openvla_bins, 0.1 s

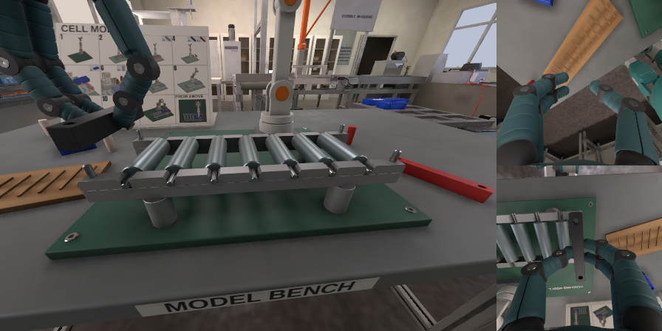R -140 -52 162, -5 87 49, -99 1 -12, 10, tips 0 -15 145, 12 12 145, -12 12 145. L -385 -113 94, 0 87 50, 83 28 -49, 31, tips 0 25 145, 12 -24 146, -12 -23 147. Base. Head 3 30. Camera 138, 0 -87 -50

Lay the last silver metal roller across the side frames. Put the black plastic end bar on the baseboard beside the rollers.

128 129 128 128 128 128 0 128 128 128 128 128 128 128 128 128 128 128 128 128 128 128 62 128 128 128 128 128 128 128 128 128 128 128 128 128 128
